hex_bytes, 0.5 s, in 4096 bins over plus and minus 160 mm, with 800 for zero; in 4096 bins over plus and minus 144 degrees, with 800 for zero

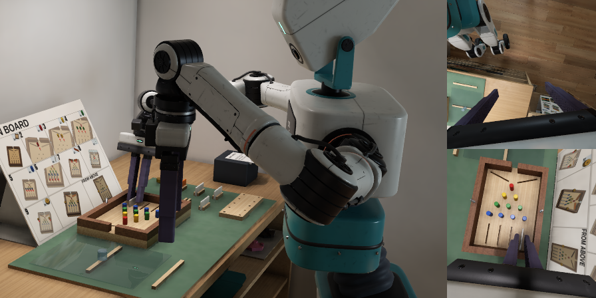R -191 683 1880, -10 97 -24, -93 0 37, 15. L -57 444 1134, 0 100 0, -2 0 -100, 128. Base. Camera 733, 2 27 96, 100 -7 0

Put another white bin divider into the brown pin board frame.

7266455A9800800800D87800800800800800800000800800800
